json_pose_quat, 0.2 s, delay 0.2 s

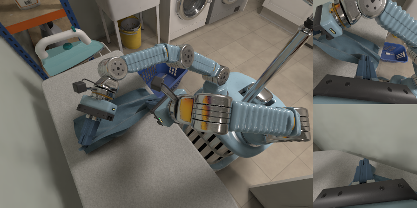R 773 -88 972, 74 58 -34, 60 -80 -5, 2. L 557 -78 990, 19 -72 -67, -96 -26 0, 3. Camera 679 154 1424, -26 -44 -86, -84 54 -2
{"right": {"position": [0.773, -0.088, 0.972], "rotation": [0.202, -0.780, -0.246, -0.539], "gripper": 0.002}, "left": {"position": [0.557, -0.078, 0.990], "rotation": [0.248, 0.726, -0.553, 0.323], "gripper": 0.003}}

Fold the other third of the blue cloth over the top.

{"right": {"position": [0.775, -0.143, 0.970], "rotation": [0.233, -0.786, -0.207, -0.535], "gripper": 0.000}, "left": {"position": [0.558, -0.142, 0.988], "rotation": [0.242, 0.728, -0.556, 0.319], "gripper": 0.004}}
